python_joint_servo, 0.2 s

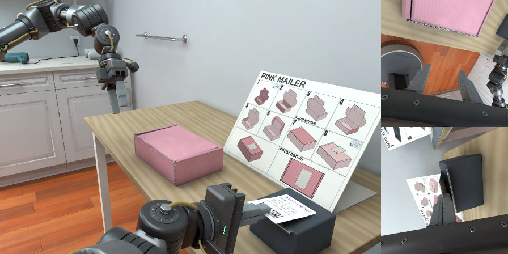R joints 80 59 -110 106 23 -36 -8, 693 -334 94, 97 18 -18, -17 -3 -98, 0. L joints 121 39 -110 112 -47 26 11, 505 131 190, 5 -52 -85, 25 -82 52, 54. Torso joints 606. Base. Camera 409 -725 425, 33 88 -34, 94 -35 0
right.servo_j([1.400, 1.027, -1.921, 1.852, 0.396, -0.629, -0.141])
right.gripper.move(0.000)
left.servo_j([2.117, 0.684, -1.912, 1.959, -0.823, 0.460, 0.185])
left.gripper.move(0.054)
torso.move(0.606)
base.move(0.000, 0.000, 0.000)

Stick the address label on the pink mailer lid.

right.servo_j([1.419, 1.038, -1.911, 1.874, 0.365, -0.640, -0.129])
left.servo_j([2.126, 0.652, -1.921, 1.921, -0.845, 0.459, 0.166])
